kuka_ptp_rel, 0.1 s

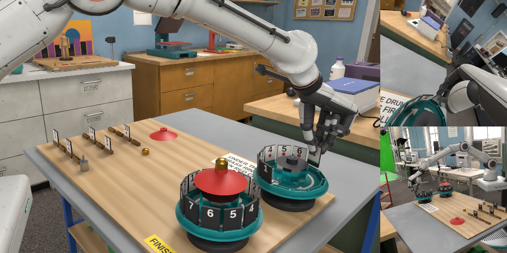R joints -4 48 64 0 32 -20, 888 93 145, 7 1 -100, 98 17 7, 0, tips 21 56 177, 34 76 178, 9 77 178, -14 61 79, -32 60 72. Torso joints 518. Base. Camera 335 -515 465, 29 89 -34, 95 -31 2

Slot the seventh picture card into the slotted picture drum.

PTP_REL {A1 -0.03, A2 0.03, A3 0.08, A4 0.02, A5 -0.13, A6 0.07}
